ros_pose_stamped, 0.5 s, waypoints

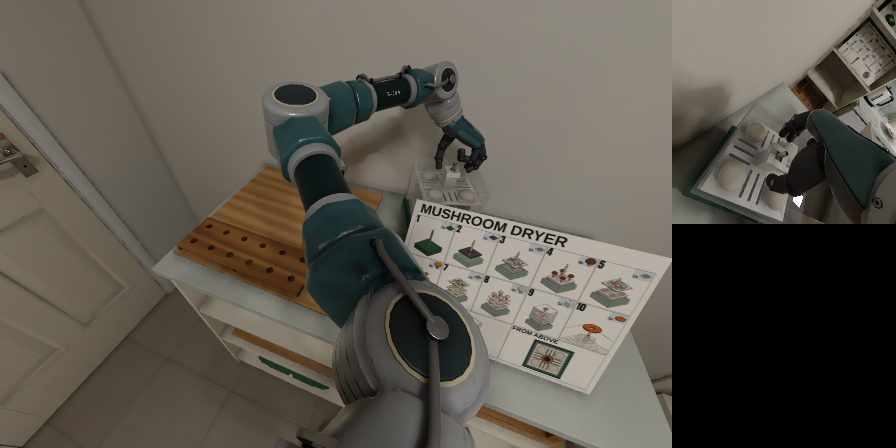R 17 -737 242, -1 1 -100, -96 -28 0, 58, tips 15 10 124, 24 83 126, 6 83 125, -10 41 66, -22 40 59. Base. Head -68 45. Camera 82 -82 613, 26 -65 -71, -93 -37 0
pose: {position: {x: 0.0174, y: -0.7368, z: 0.2415}, orientation: {x: -0.800, y: 0.600, z: 0.004, w: 0.001}}
gripper: {position: 0.0579}
thumb: {thumb_x: 0.0148, thumb_y: 0.0103, thumb_z: 0.1242}
index: {index_x: 0.0236, index_y: 0.0830, index_z: 0.1255}
middle: {middle_x: 0.0064, middle_y: 0.0832, middle_z: 0.1254}
ring: {ring_x: -0.0100, ring_y: 0.0406, ring_z: 0.0656}
little: {little_x: -0.0220, little_y: 0.0397, little_z: 0.0585}
base: {forward: 0.0000, left: 0.0000, turn_left: 0.000}
head: {pan: -1.186, tilt: 0.785}

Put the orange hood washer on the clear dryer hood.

pose: {position: {x: 0.0695, y: -0.7036, z: 0.2854}, orientation: {x: -0.800, y: 0.600, z: 0.004, w: 0.001}}
gripper: {position: 0.0653}
thumb: {thumb_x: 0.0148, thumb_y: 0.0063, thumb_z: 0.1242}
index: {index_x: 0.0236, index_y: 0.0871, index_z: 0.1255}
middle: {middle_x: 0.0064, middle_y: 0.0873, middle_z: 0.1253}
ring: {ring_x: -0.0099, ring_y: 0.0404, ring_z: 0.0649}
little: {little_x: -0.0212, little_y: 0.0392, little_z: 0.0596}
